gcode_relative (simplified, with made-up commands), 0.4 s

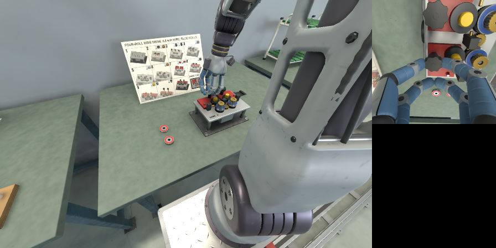R 711 -124 133, 0 16 -99, -100 -8 -1, 23, tips 18 -20 147, 18 19 146, -18 7 142, -18 -8 143. Base. Head -24 48. Camera 316 158 443, 61 -27 -74, -41 -91 0

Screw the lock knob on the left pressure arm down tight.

G91 G1 X4.9 Y-0.6 Z0.5 A0.5 B0.1 C-18.3 S8.3
M100 (thumb) -0.4 -1.2 0.9
M100 (index) 1.0 3.0 1.3
M100 (middle) 0.0 1.7 0.0
M100 (ring) 0.0 -2.1 0.7
